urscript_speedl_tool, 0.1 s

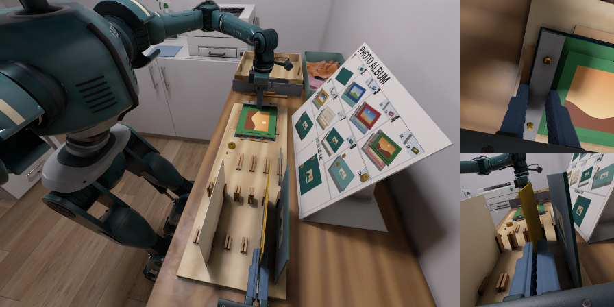R 44 389 128, 19 0 98, 98 -1 -19, 2. L 102 421 691, 0 100 0, -19 0 -98, 21. Base. Camera 1316, -1 71 71, 100 2 0

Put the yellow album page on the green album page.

speedl(in_tool([0.080, 0.003, -0.009, 0.00, 0.00, 0.00]), a=5) # right
rq_move(255) # right
speedl(in_tool([0.000, 0.000, 0.000, 0.00, 0.00, 0.00]), a=5) # left
rq_move(232) # left
set_base([0.000, 0.000, 0.00])
